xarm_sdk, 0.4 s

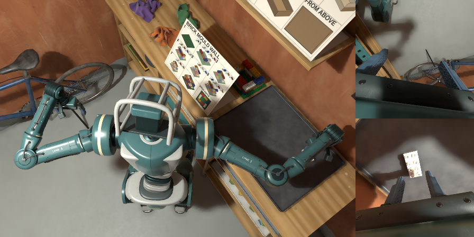R 68 -739 68, 1 -1 -100, -24 97 -1, 46. L 200 424 117, 0 0 -100, 0 100 0, 110. Base. Camera -377 -117 1320, 42 2 -91, 4 -100 0
right.set_servo_cartesian([68.3, -738.7, 68.3, -179.6, 0.3, -166.1])
right.set_gripper_position(353)
left.set_servo_cartesian([200.2, 423.6, 117.5, -180.0, 0.2, 180.0])
left.set_gripper_position(850)
base.move(0.0, 0.0, 0.0)

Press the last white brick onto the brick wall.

right.set_servo_cartesian([53.7, -741.8, 32.6, -179.6, 0.3, -166.6])
